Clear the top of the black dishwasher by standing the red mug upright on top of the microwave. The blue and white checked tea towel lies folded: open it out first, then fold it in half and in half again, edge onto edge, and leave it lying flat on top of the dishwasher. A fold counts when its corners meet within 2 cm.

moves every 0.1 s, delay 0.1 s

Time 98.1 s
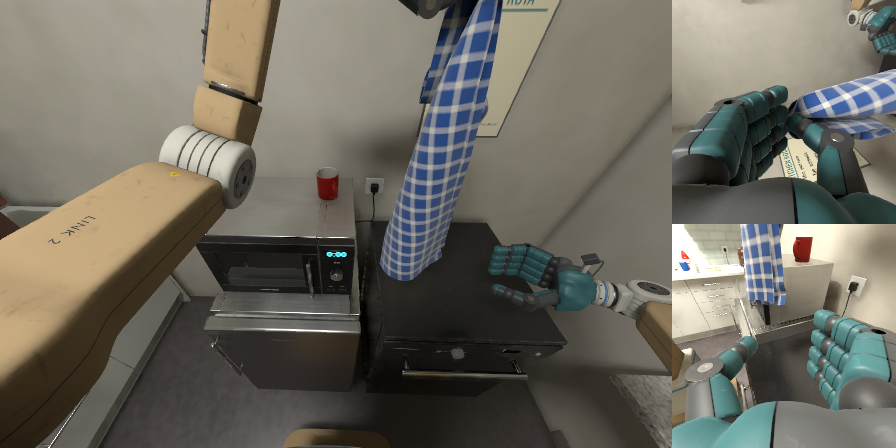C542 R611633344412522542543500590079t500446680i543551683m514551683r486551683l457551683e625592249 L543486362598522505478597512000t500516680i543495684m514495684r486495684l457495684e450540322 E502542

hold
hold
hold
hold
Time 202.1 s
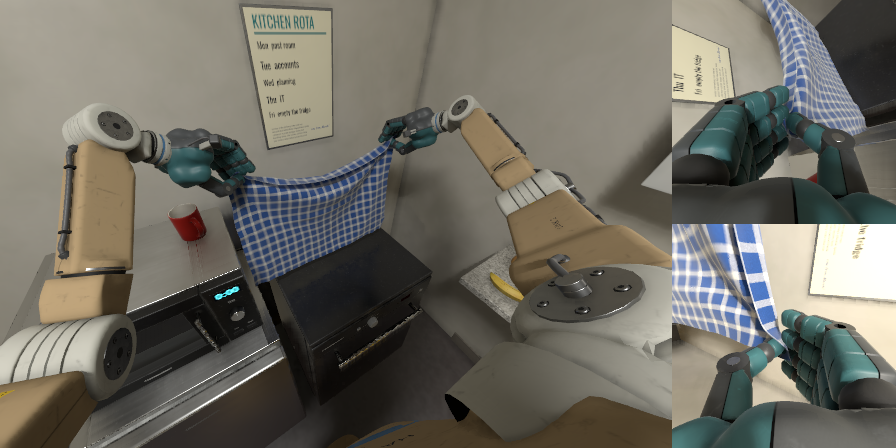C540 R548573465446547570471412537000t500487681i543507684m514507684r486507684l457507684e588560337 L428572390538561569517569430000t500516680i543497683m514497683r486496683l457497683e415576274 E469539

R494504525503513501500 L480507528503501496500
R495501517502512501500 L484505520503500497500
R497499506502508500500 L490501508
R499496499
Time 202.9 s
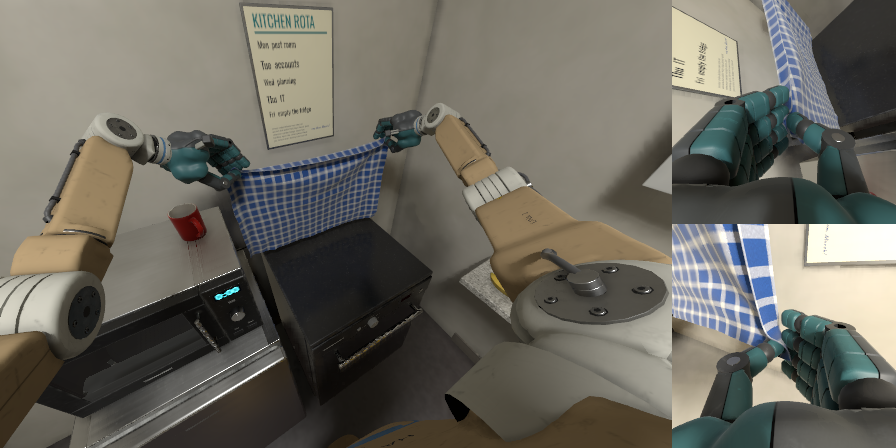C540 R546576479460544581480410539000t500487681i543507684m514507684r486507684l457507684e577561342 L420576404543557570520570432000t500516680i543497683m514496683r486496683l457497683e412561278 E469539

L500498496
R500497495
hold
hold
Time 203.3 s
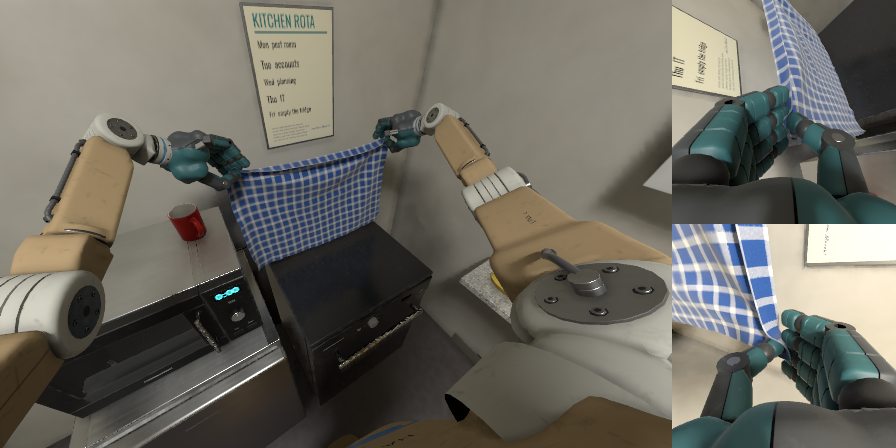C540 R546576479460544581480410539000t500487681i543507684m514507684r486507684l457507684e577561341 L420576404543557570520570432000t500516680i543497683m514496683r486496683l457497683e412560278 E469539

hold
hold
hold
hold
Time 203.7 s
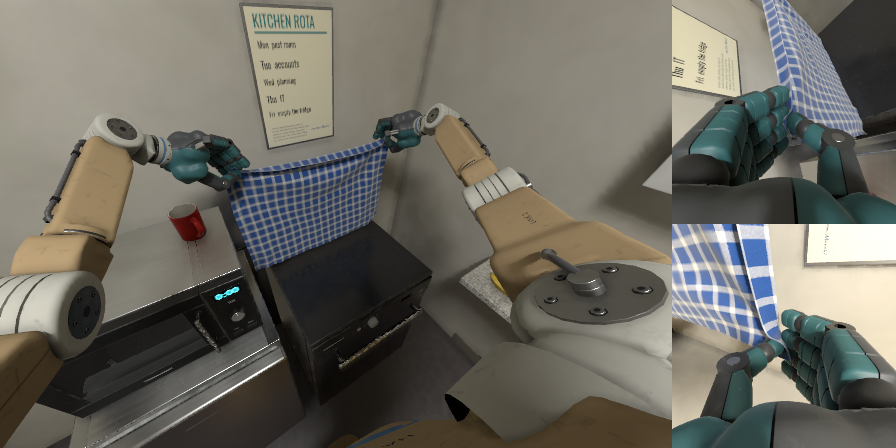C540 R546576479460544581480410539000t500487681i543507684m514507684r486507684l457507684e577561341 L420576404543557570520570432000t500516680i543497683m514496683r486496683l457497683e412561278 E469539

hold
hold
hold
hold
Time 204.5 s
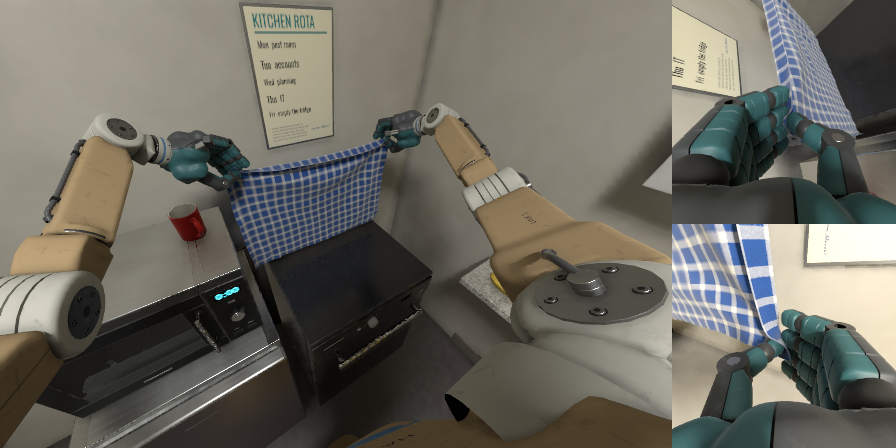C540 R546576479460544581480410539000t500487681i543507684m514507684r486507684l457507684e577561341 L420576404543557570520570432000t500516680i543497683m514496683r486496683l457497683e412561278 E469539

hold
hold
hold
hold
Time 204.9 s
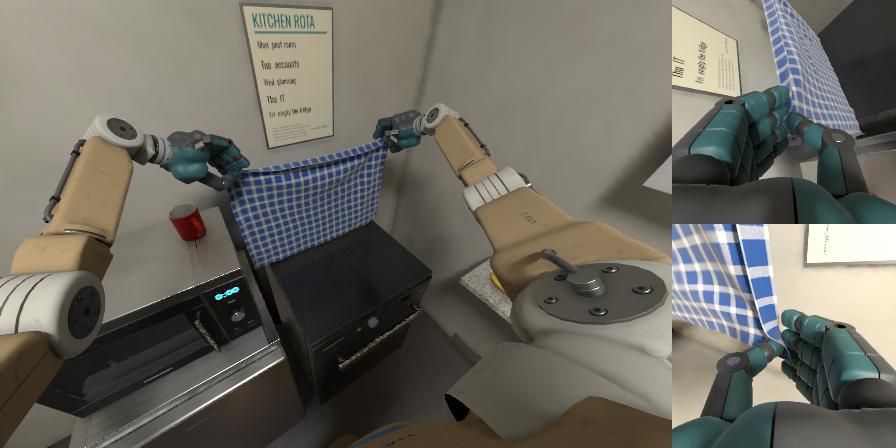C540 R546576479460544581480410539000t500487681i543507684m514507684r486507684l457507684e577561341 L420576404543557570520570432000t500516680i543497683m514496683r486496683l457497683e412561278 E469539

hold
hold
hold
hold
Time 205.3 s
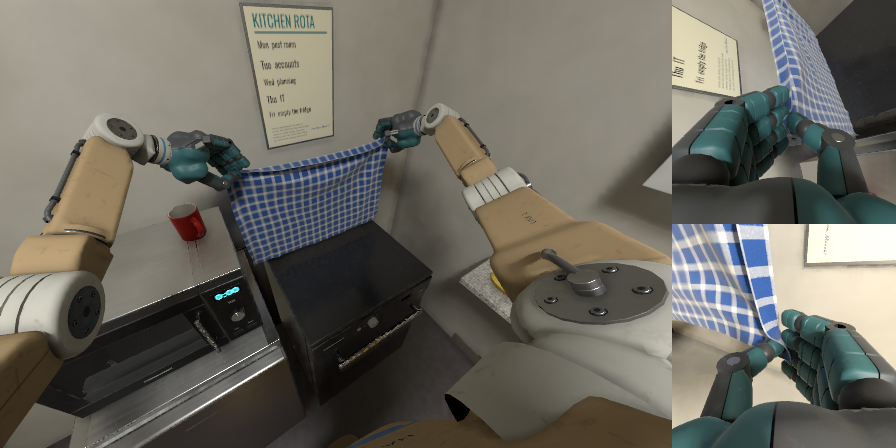C540 R546576479460544581480410539000t500487681i543507684m514507684r486507684l457507684e577561341 L420576404543557570520570432000t500516680i543497683m514496683r486496683l457497683e412561278 E469539

L501498494
hold
L501498495
hold
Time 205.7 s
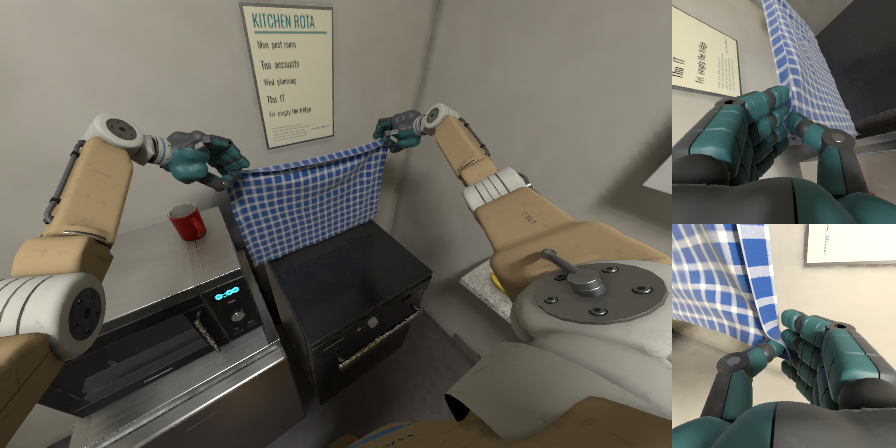C540 R546576479460544581480410539000t500487681i543507684m514507684r486507684l457507684e577561341 L420576404543557571520570432000t500516680i543497683m514496683r486496683l457497683e412561278 E469539

R500497495
hold
hold
hold
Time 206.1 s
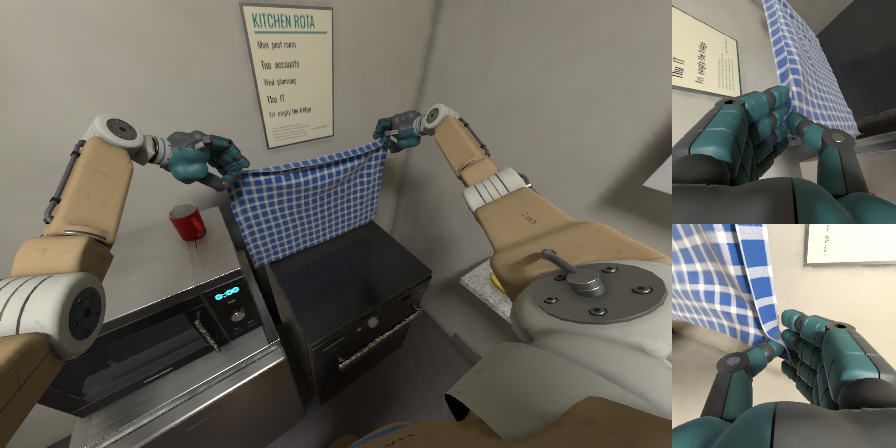C540 R546576478460544581480410539000t500487681i543507684m514507684r486507684l457507684e577561341 L420576404543557570520570432000t500516680i543497683m514497683r486496683l457497683e412561278 E469539

hold
hold
hold
hold
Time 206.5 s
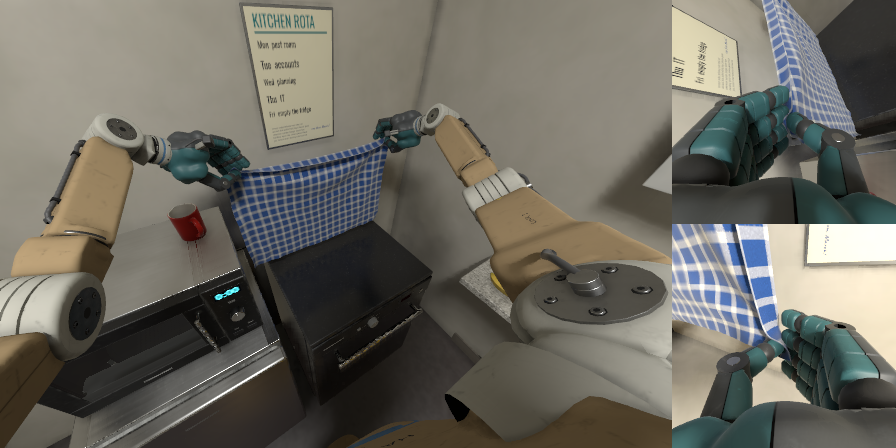C540 R546576478460544581480410539000t500487681i543507684m514507684r486507684l457507684e577561341 L420576404543557570520570432000t500516680i543497683m514497683r486496683l457497683e412561278 E469539

hold
hold
hold
hold
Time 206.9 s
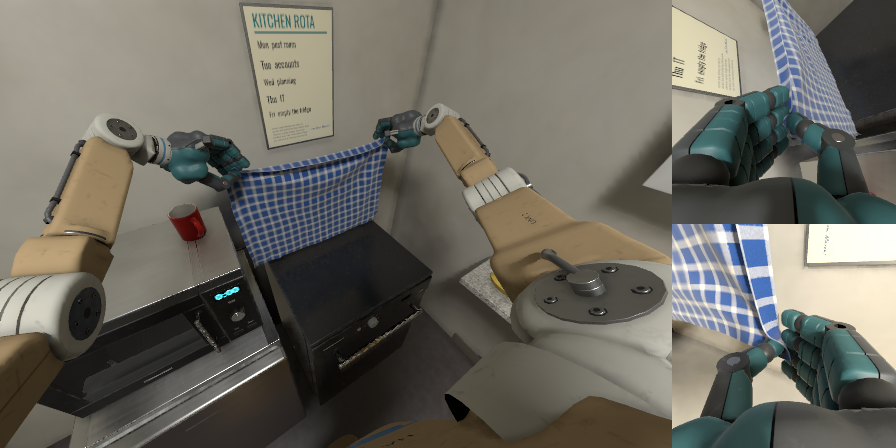C540 R546576478460544581480410539000t500487681i543507684m514507684r486507684l457507684e577561341 L420576404543557570520570432000t500516680i543497683m514497683r486496683l457497683e412561278 E469539

hold
hold
R503509493498499499500 L503511492500501499500
R506523490495498498500 L504524489500502499500
R506532487494497497500 L506534486500503499500
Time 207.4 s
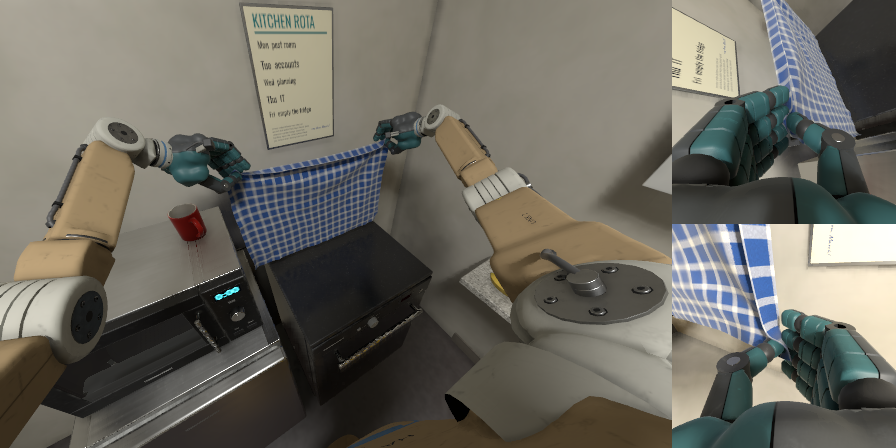C540 R547580478460546579479411541000t500487681i543507684m514507684r486507684l457507684e577561341 L420580403544557570519570431000t500516680i543497683m514497683r486496683l457497683e412562278 E469539

R506533485494496497500 L508534485500504500500
R510533479493495495500 L512536478499505499500
R514531473492494494500 L516534471500505499500
R519529466491493493500 L520533464500506499500
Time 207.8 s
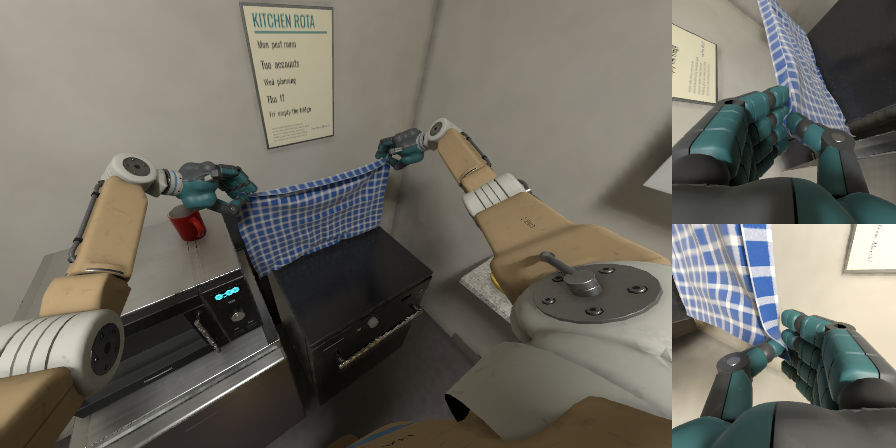C540 R550595472458556571470417548000t500487681i543507684m514507684r486507684l457507684e577564340 L425596396548557567516569430000t500516680i543497683m514496683r486496683l457497683e414574273 E469539

R522526461491492493500 L522530460500507498500
R524523460491492493500 L524526459500508497500
R524521460491492494500 L524524458500509497500
R522516460491492494500 L524519459501510496500
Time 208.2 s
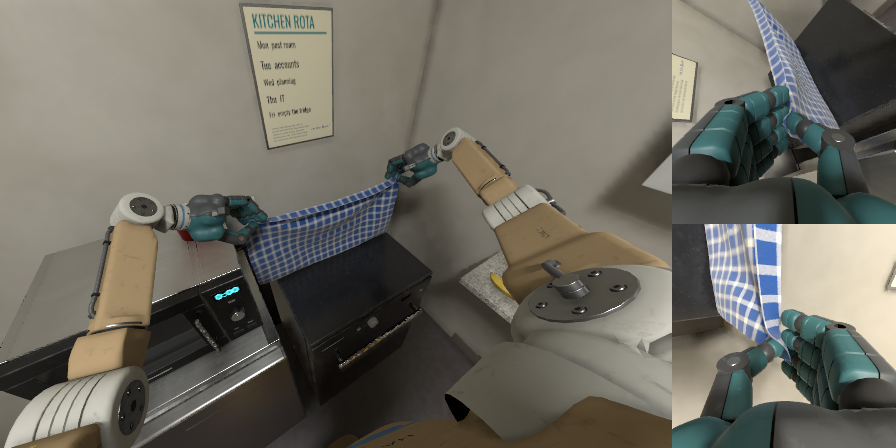C540 R559608457457569558457428554000t500487680i543507684m514507684r486507684l457507684e586567335 L434609381555555563511570429000t500516680i543497683m514496683r486496683l457497683e418594263 E469539

R522513459491492493500 L522516459501510496500
R522509457491492493500 L520513458502511495500
R521508456491492493500 L520511456503512494500
R520508455493493493500 L519512455504512494500
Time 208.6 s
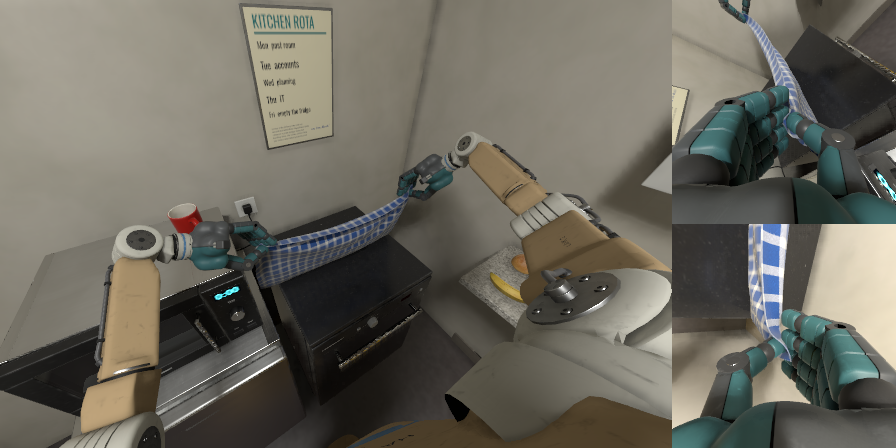C540 R568615440458580543443440557000t500487680i543507684m514507684r486507684l457507684e597567328 L443616364567550555505571430000t500516680i543496683m514496683r486496683l457497683e424607252 E469539

R519510455495494494500 L518514456504512494500
R519513453497494495500 L516517454505512493500
R516516451497493495500 L514519452506513492500
R513518450497493495500 L512522451506513492500
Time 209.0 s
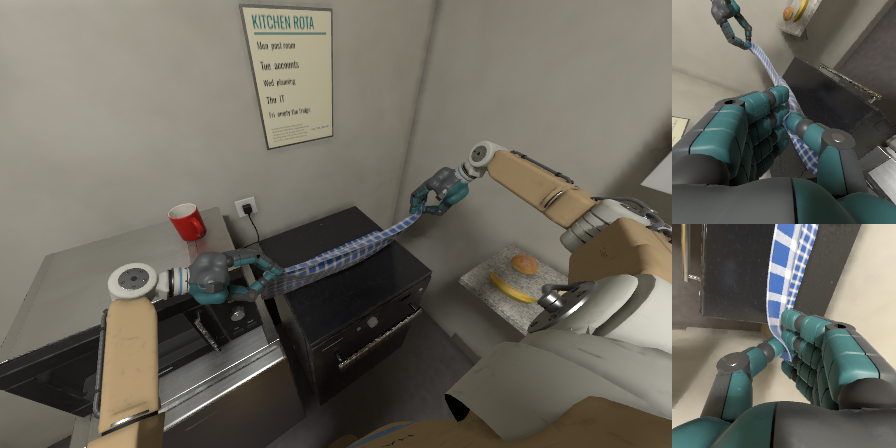C540 R576622422462586534433449554000t500487680i543507684m514507684r486507684l457507684e611563317 L451623345579539547501576435000t500516680i543496683m514496683r486496683l457497683e429616241 E469539

R511520451497494494500 L510524452507512492500
R511522455497494494500 L509526456507511492500
R511525460497494495500 L509529462507511492500
R512531468498496498500 L510534470507511492500
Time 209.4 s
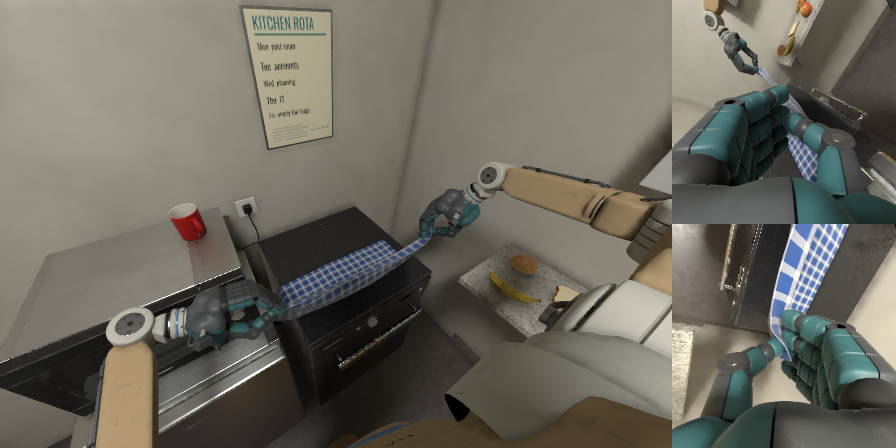C539 R581632403467590528424457549000t500487680i543507684m514507684r486507684l457507684e622554306 L456634327589525537500583444000t500516680i543496683m514496683r486496683l457497683e433623229 E469539

R513536475500498501500 L511538477507510493500
R513541479502500502500 L512543481506509494500
R513544481503500502500 L512545483506507496500
R513544481503500502500 L511545484506506497500
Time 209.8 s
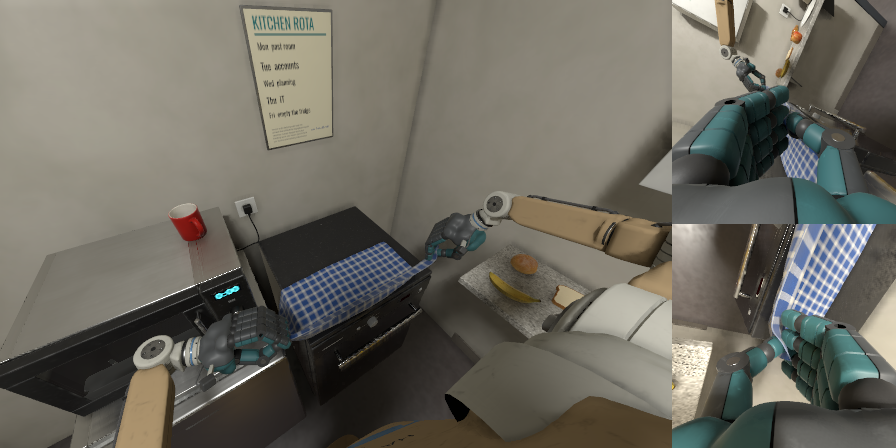C540 R586649393466590528424456547000t500487680i543507684m514507684r486507684l457507684e625559299 L462651317596512526502588453000t500516680i543496683m514496683r486496683l457497683e433624226 E469539

R512543482503500502500 L511545484506504499500
R512540483502500502500 L510541484506503501500
R511536483502500502500 L510537483505503502500
R511529482503501502500 L510530484505502502500
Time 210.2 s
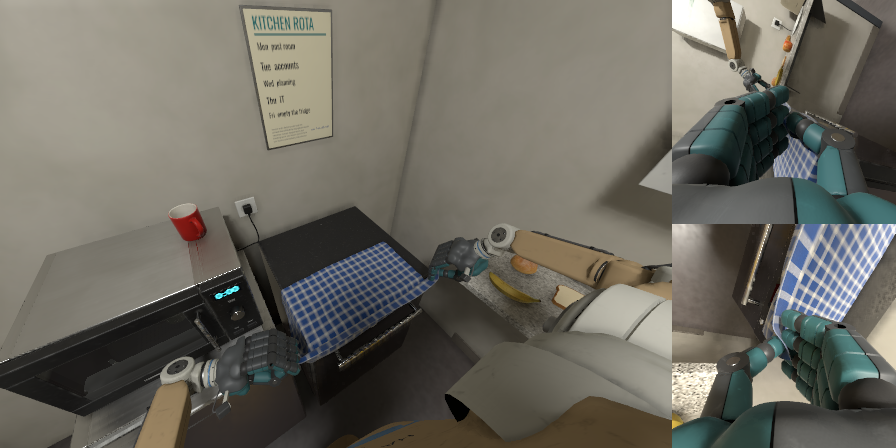C540 R591668387462587531425451545000t500487680i543507684m514507684r486507684l457507684e624573291 L467670311597507521502592461000t500516680i543496683m514496683r486496683l457497683e431622231 E469539

R512526481503501502500 L511528482505502503500
R512523480503500502500 L511524482506502504500
R511521481503500502500 L510521482506503504500
R509517484503501502500 L508517485506503504500
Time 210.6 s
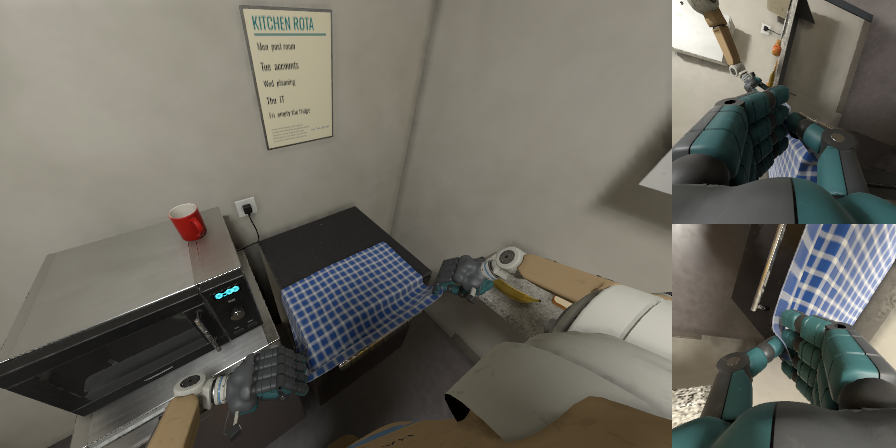C539 R596680379459584535427447543000t500487680i543507684m514507684r486507684l457507684e623581285 L472682304598509519497595469000t500516680i543496683m514496683r486496683l457496683e430620234 E469539

R506513487 L506513488505503505500
R504506492501500500500 L503506493503502503500
hold
L499499499
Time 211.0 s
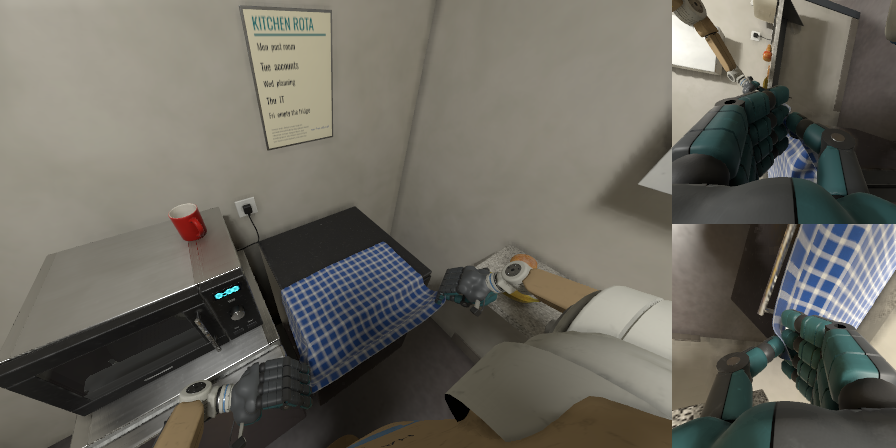C539 R599685376458583537428444542000t500487680i543507684m514507684r486507684l457507684e622585281 L474687300598512516492597475000t500516680i543496683m514496683r486496683l457496683e430620235 E469539

L499499499500500501500
hold
hold
hold
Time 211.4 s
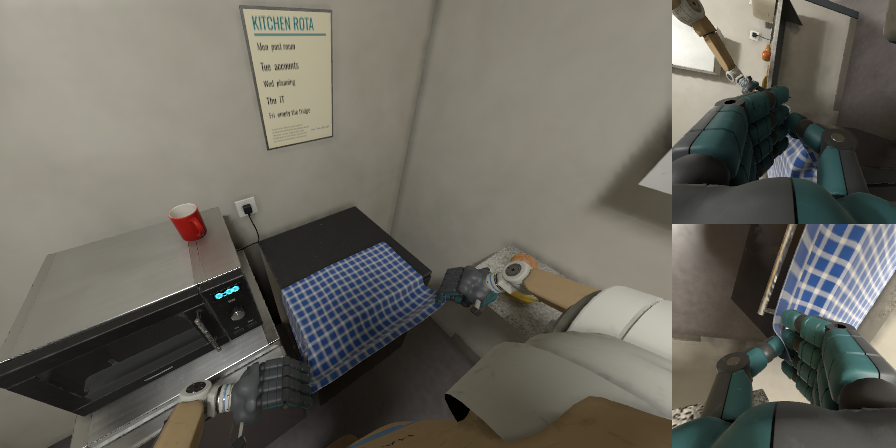C539 R599685376458583537428445542000t500487680i543507684m514507684r486507684l457507684e622584281 L474687300598513516492596475000t500516680i543496683m514496683r486496683l457496683e430620235 E469539

hold
R499498498
R498498498
hold
hold
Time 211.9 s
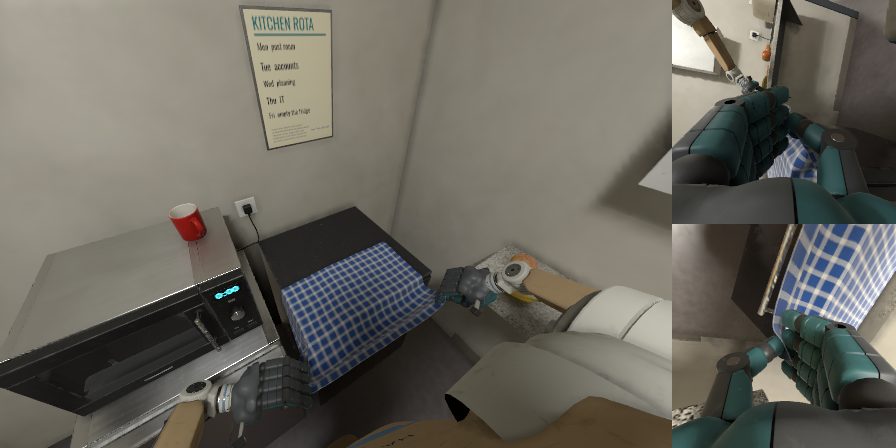C539 R598685376458583537428445542000t500487680i543507684m514507684r486507684l457507684e622584281 L474687300598513516492596475000t500516680i543496683m514496683r486496683l457496683e430620235 E469539

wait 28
R504498493 L503498492502501499500
R508499487 L506498486503501497500
R511499482 L509498482504501496500
R512499481 L510497481505502495500
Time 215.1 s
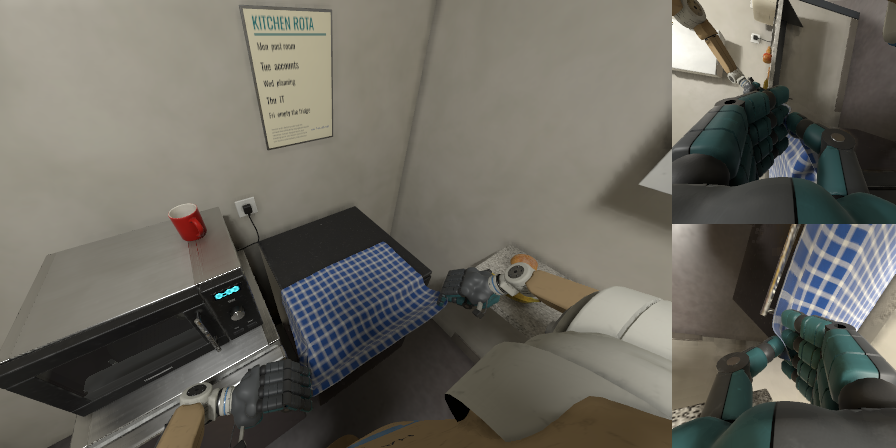C540 R600686373458583537428445542000t500487680i543507684m514507684r486507684l457507684e623583279 L475687297598511516493597477000t500516680i543496683m514496683r486496683l457496683e431621233 E469539

R511499483 L510497483506502494500
R509500486 L508497487505502495500
R504499492 L504497492503501497500
L501498496
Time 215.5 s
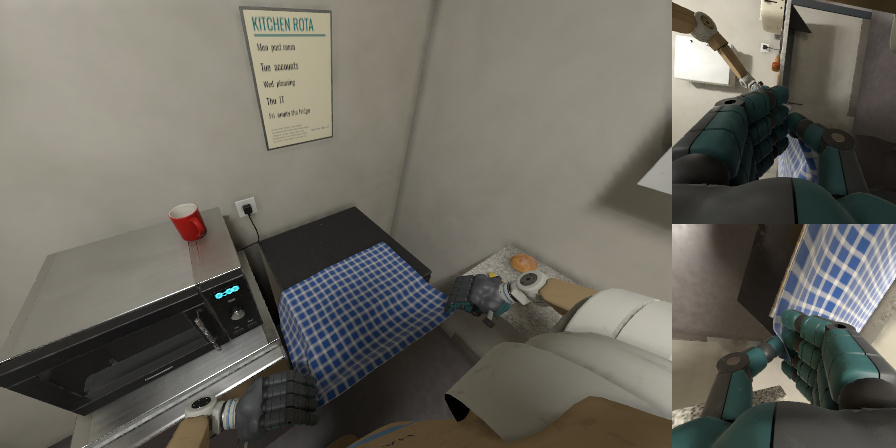C539 R605686367458583537428445542000t500487680i543507684m514507684r486507684l457507684e625581276 L479687291599502514500599485000t500516680i543496683m514496683r486496683l457496683e432621233 E469539

hold
hold
hold
hold
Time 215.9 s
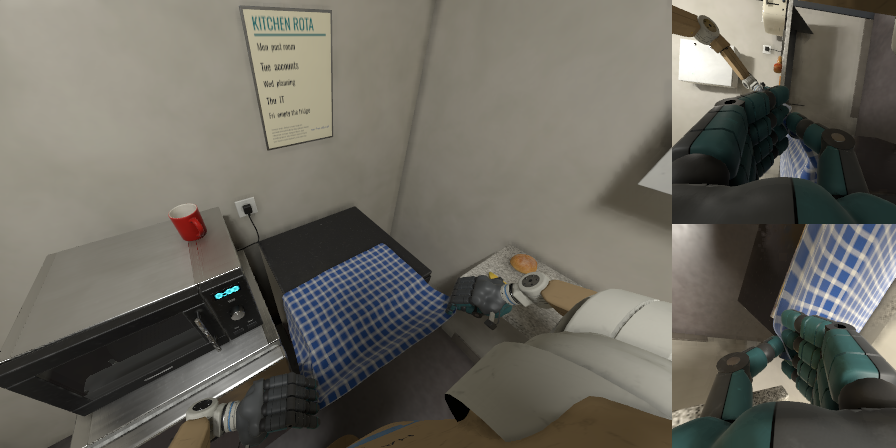C539 R605686366458583537428445542000t500487680i543507684m514507684r486507684l457507684e626581276 L480687291599501514501599486000t500516680i543496683m514496683r486496683l457496683e432621233 E469539

hold
L500498499
hold
hold
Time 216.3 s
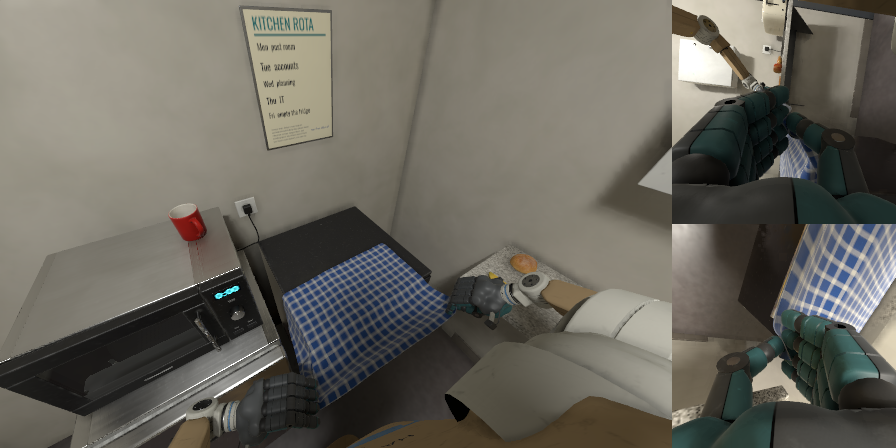C539 R605686366458583537428445542000t500487680i543507684m514507684r486507684l457507684e625581276 L480687291599501514501599486000t500516680i543496683m514496683r486496683l457496683e432621233 E469539

R500498498 L499498499
hold
hold
hold
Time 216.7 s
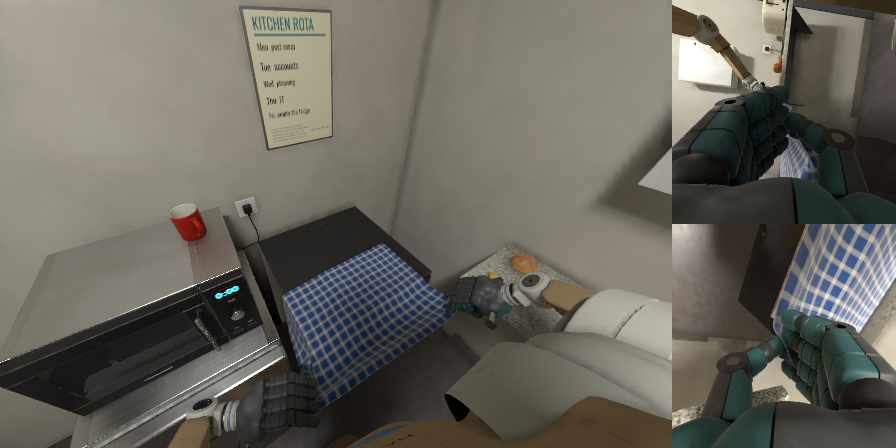C539 R605686366458583537428445542000t500487680i543507684m514507684r486507684l457507684e626581276 L480687291599501514501599486000t500516680i543496683m514496683r486496683l457496683e432621234 E469539

hold
hold
hold
hold
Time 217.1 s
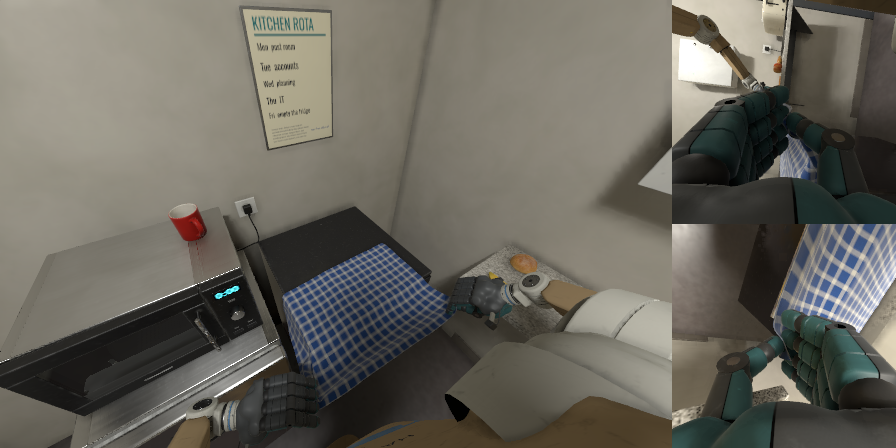C539 R605686366458583537428445542000t500487680i543507684m514507684r486507684l457507684e626581275 L480687291599501514501599486000t500516680i543496683m514496683r486496683l457496683e431621234 E469539

hold
hold
hold
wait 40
R491487512498500500500 L493489509499499500500
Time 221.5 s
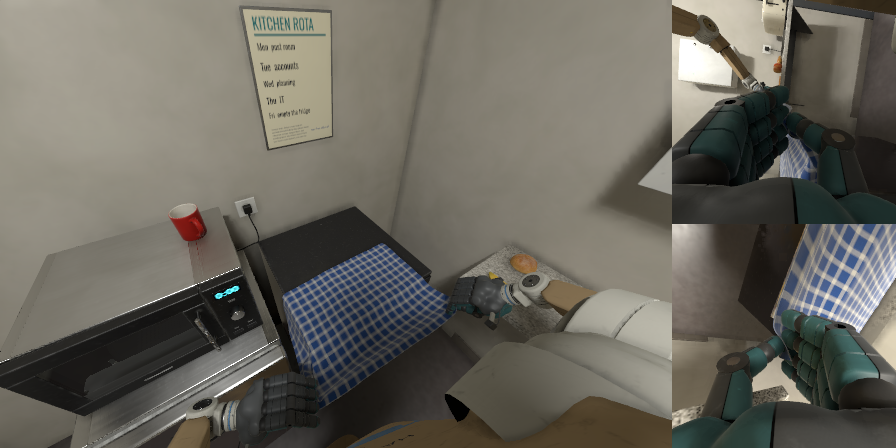C539 R605686366458583537428445542000t500487680i543507684m514507684r486507684l457507684e626581275 L480687291599501514501599486000t500516680i543496683m514496683r486496683l457496683e431621234 E469539

R483477525496499500500 L485480520497498501500
R477469534495498500500 L480474527494497501500
R477466534495499500500 L480471528493496501500
R478462533496499500500 L481466528493495501500
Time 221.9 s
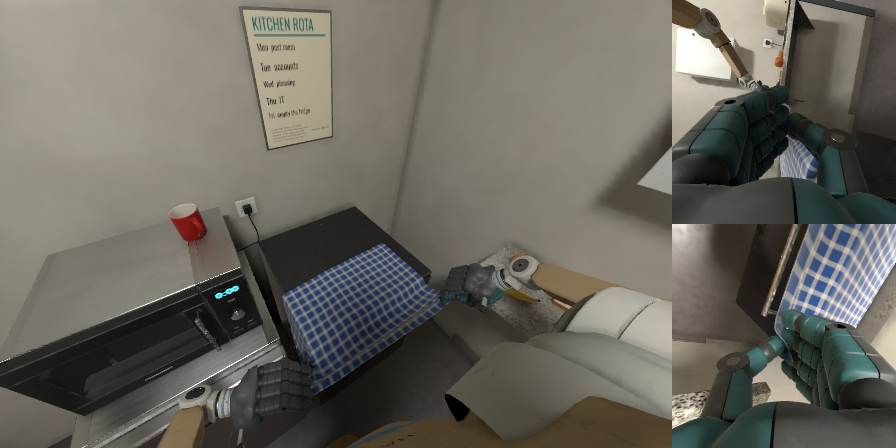C539 R599679375457584532428446544000t500487680i543507684m514507684r486507684l457507684e624579283 L474680299599503516500598481000t500516680i543496683m514496683r486496683l457496683e431622232 E469539

R480462530497499500500 L482463525493494500500
R481461528497499500500 L483461523492494500500
R481458527497499501500 L483459523492494500500
R483457523497499501500 L485457521493495500500
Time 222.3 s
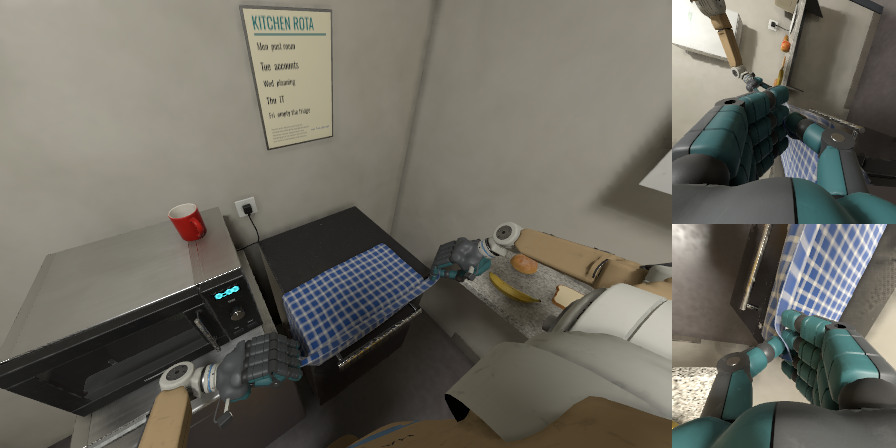C540 R591664389457586527427449546000t500487680i543507684m514507684r486507684l457507684e623573294 L466666310597508523500595469000t500516680i543496683m514496683r486496683l457496683e433623227 E469539

R487457519497499501500 L488457516493495499500
R491456514496499503500 L492457511493496500500
R493455510495500505500 L494456507493497500500
R495455507495500506500 L495455506494499500500
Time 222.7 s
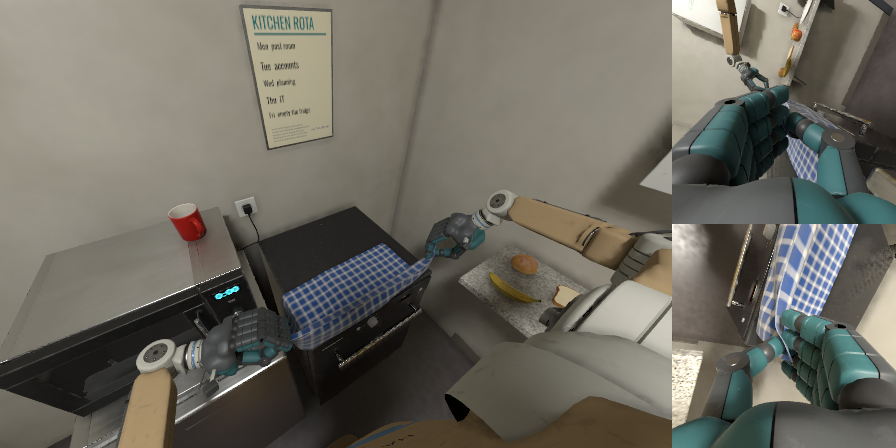C540 R585646397455587521428450548000t500487680i543507684m514507684r486507684l457507684e621566303 L461648318595512529501591458000t500516680i543496683m514496683r486496683l457496683e433624225 E469539

R496455506495500506500 L496455506495500500500
R497455504495500506500 L496455505495501500500
R498456502495500506500 L497457502496502500500
R500456498494499506500 L500457498497503500500
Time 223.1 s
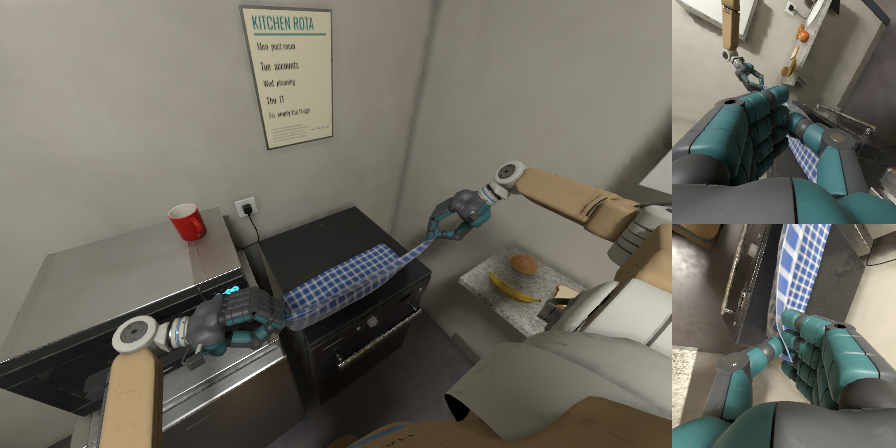C540 R583628401448584514432449553000t500487680i543507684m514507684r486507684l457507684e620557308 L459629322595516528500586450000t500516680i543496683m514496683r486496683l457496683e432623228 E469539

R502456494493498506500 L503456494497504499500
R505456491492497506500 L505456491498505499500
R506458489492497506500 L506458488499505500500
R506461487492497506500 L507461486499504500500
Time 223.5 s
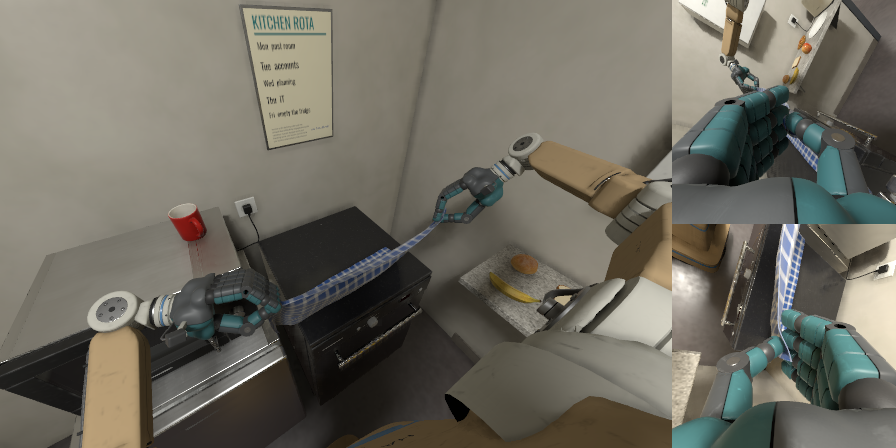C540 R584610400440580505435449556000t500487680i543507684m514507684r486507684l457507684e618551313 L460611320596518523497584446000t500516680i543496683m514496683r486496683l457496683e430621232 E469539

R506465486492497506500 L507465486499504500500
R507469485493497506500 L507468486500505500500
R507473485494498505500 L507471487500505500500
R506478487495498504500 L507477489
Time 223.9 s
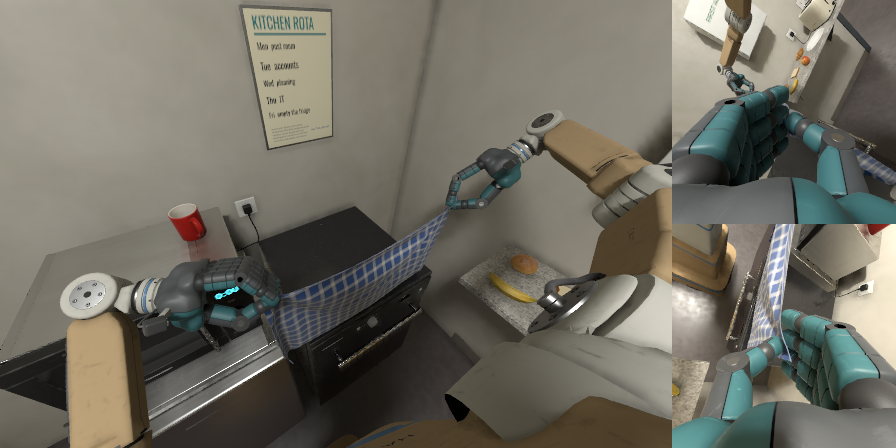C540 R587594396433574494438449559000t500487680i543507684m514507684r486507684l457507684e614547318 L463596315597520517493583445000t500516680i543496683m514496683r486496683l457496683e430619235 E469539

R505484489495498504500 L505484491500503500500
R502497493498500502500 L503496496501503500500
R498509497501502498500 L500508502501502500500
R498515501502503496500 L499516505501501501500
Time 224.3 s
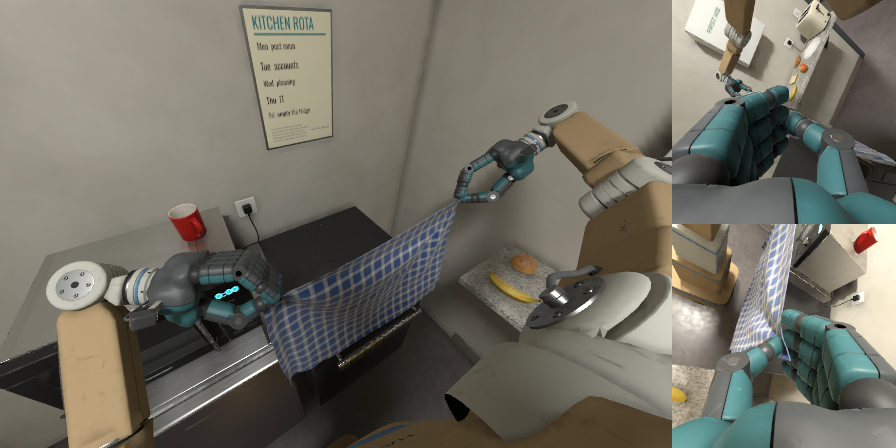C540 R590589393430570488439450561000t500487680i543507684m514507684r486507684l457507684e612547320 L466590312597520513490583445000t500516680i543496683m514496683r486496683l457496683e430618238 E469539

R498516504503503496500 L499517506501500502500
R496514510505505494500 L498514512501499502500
R494511517507507491500 L496510518501498502500
R491508525508508490500 L494507524502497503500
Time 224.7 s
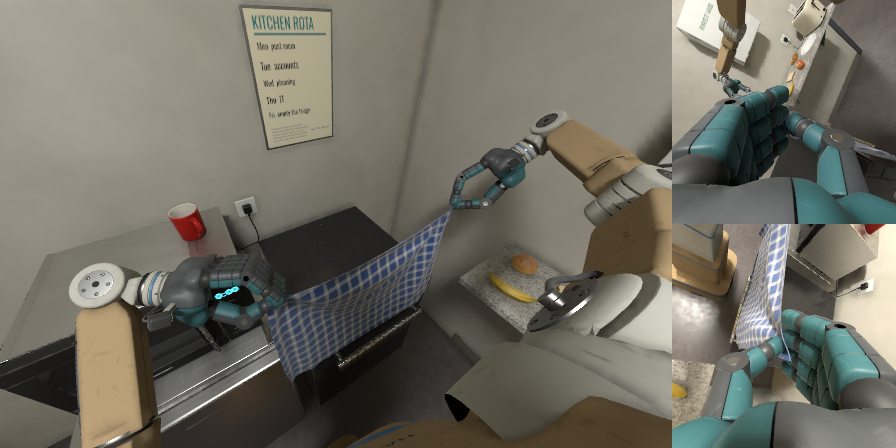C540 R589596397434575495439451563000t500487680i543507684m514507684r486507684l457507684e614548318 L465598316597522513488583446000t500516680i543496683m514496683r486496683l457496683e431618239 E469539

R488507530508508491500 L492507528502496504500
R486506533508508491500 L491505529502495504500
R485506532508509491500 L490504527502495505500
R485506528509512493500 L491504523502494505500
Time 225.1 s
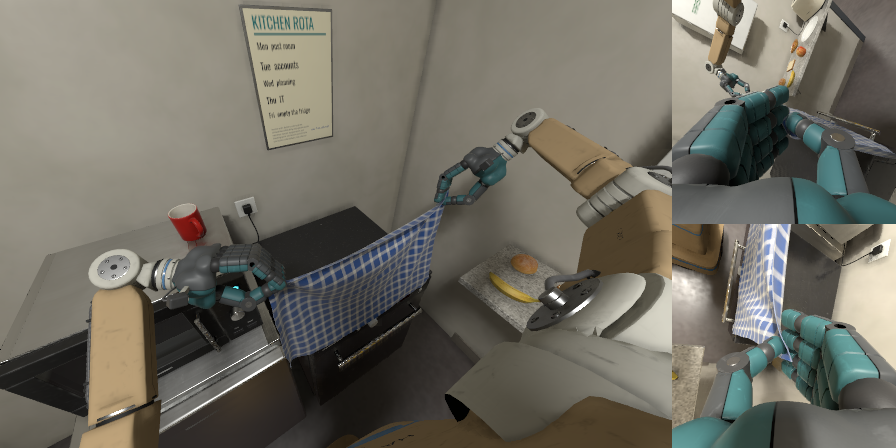C540 R585601410445583510440453564000t500487680i543507684m514507684r486507684l457507684e611551320 L463601328595526517487584448000t500516680i543496683m514496683r486496683l457496683e428614244 E469539

R487507524510515496500 L491503520502493505500
R488507523510517498500 L491502518502493505500
R487507523510517498500 L491502519503493505500
R485508524510516498500 L491502520503492505500
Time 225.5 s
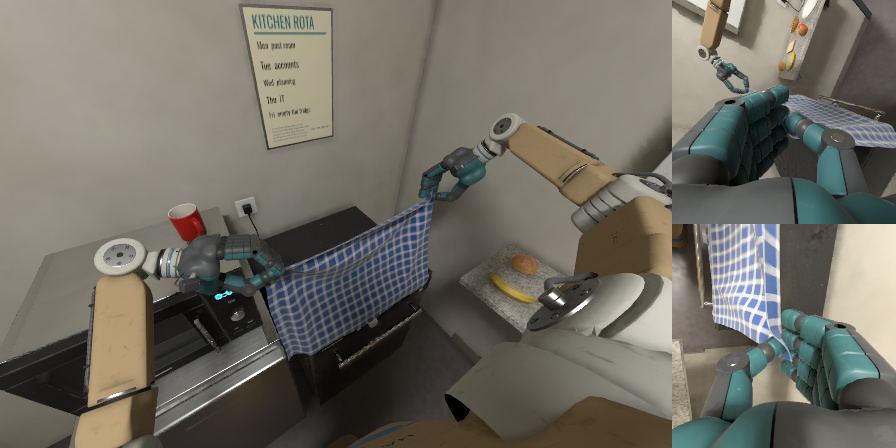C540 R579605423456585530450449570000t500487680i543507684m514507684r486507684l457507684e612554319 L459604338591532525485584448000t500516680i543496683m514496683r486496683l457496683e425611247 E469539

R485508525510516498500 L491503519503492505500
R485507524510517498500 L491502518503492505500
R486506521510517498500 L492501516503492505500
R488505518510516498500 L493500513502492505500
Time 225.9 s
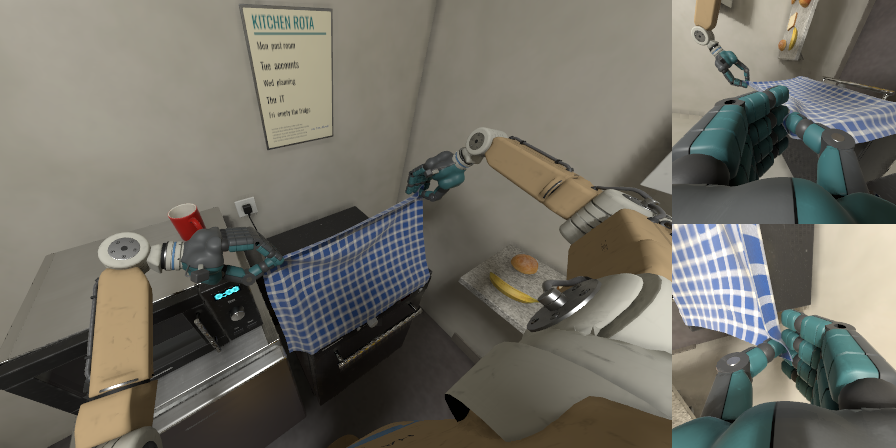C540 R573609435468581550465441573000t500487680i543507684m514507684r486507684l457507684e610561319 L455606348586537536484585450000t500516680i543496683m514496683r486496683l457496683e424609249 E469539

R489504515510516498500 L494500511502492506500
R490503512510516498500 L495500508503492506500
R492502509510515498500 L496500506503492505500
R496500504507510499500 L497499502502495503500
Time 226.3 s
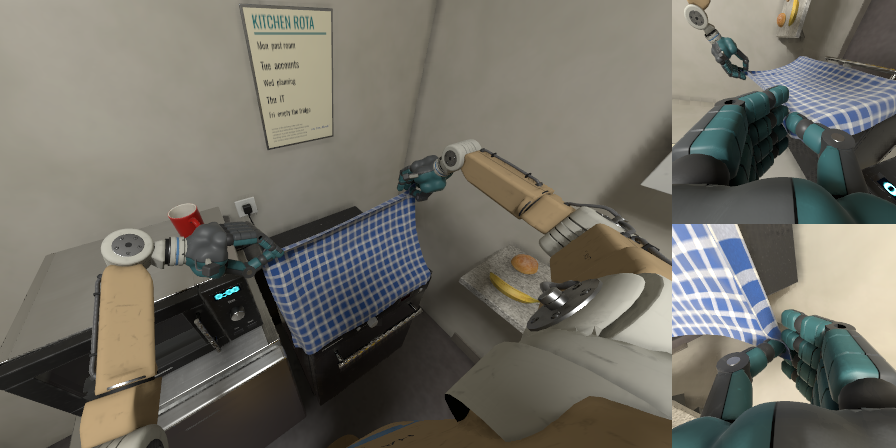C540 R568612443484573566480432571000t500487680i543507684m514507684r486507684l457507684e606570320 L452607354578542547483586451000t500516680i543496683m514496683r486496683l457496683e427610249 E469539

L499498499
hold
hold
R500498498
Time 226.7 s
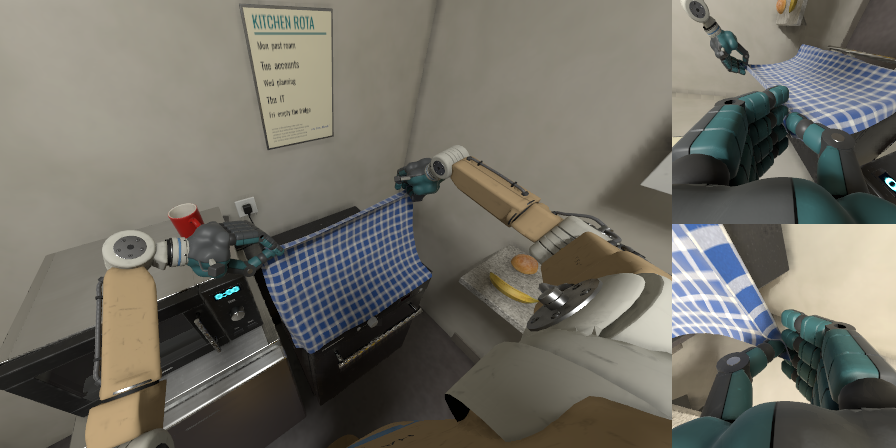C540 R567612445490570571486428568000t500487680i543507684m514507684r486507684l457507684e605574319 L452607355574544551482586452000t500516680i543496683m514496683r486496683l457496683e429611249 E469539

hold
hold
hold
hold
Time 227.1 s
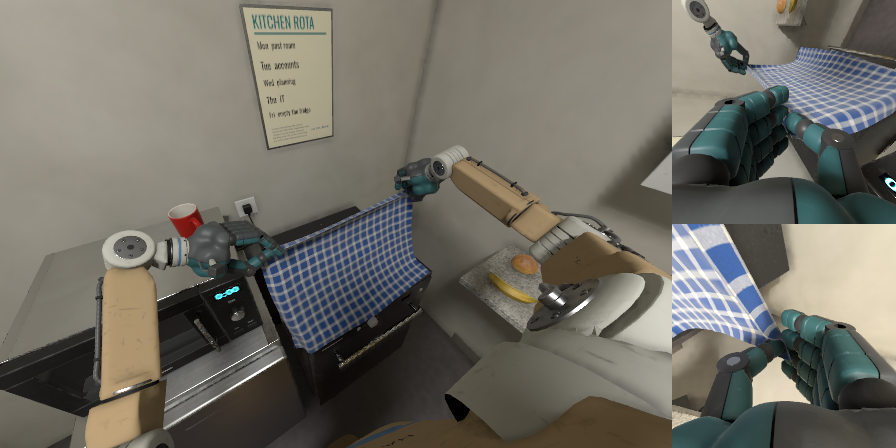C540 R567613445490570571486428568000t500487680i543507684m514507684r486507684l457507684e604574319 L452607355574544551482586452000t500516680i543496683m514496683r486496683l457496683e428611249 E469539

hold
hold
hold
hold
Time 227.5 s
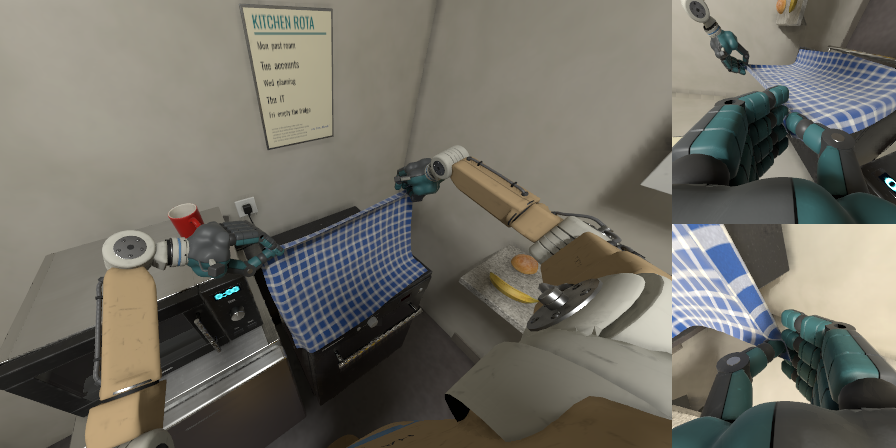C540 R567613445490570571486428568000t500487680i543507684m514507684r486507684l457507684e604574319 L452607355574544551482586452000t500516680i543496683m514496683r486496683l457496683e428611249 E469539

hold
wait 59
R500497498
Re493506506 Le498500505
hold
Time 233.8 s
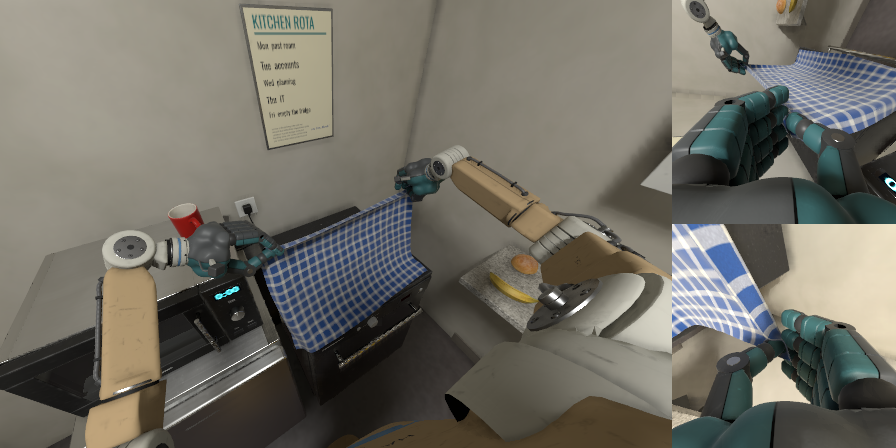C540 R567612445490570571486428568000t500487680i543507684m514507684r486507684l457507684e604574319 L452607355574544551482586452000t500516680i543496683m514496683r486496683l457496683e428611249 E469539

Re494507506 Le497502506
R500496498e495507506 Le497503507
Re495509506 Le497505507
Re495508506 Le496504507
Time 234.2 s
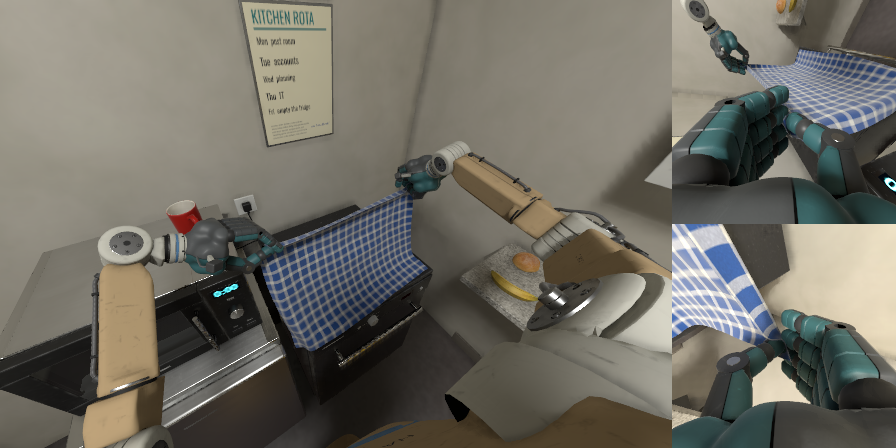C540 R567609445490570571486428568000t500487680i543507684m514507684r486507684l457507684e605571320 L452604355574544551482586452000t500516680i543496683m514496683r486496683l457496683e428610250 E469539

R500496498e494509507 L500497498e496505508
Re495510507 Le496506508
Re495511507 Le495506508
Re495511507 Le495507508
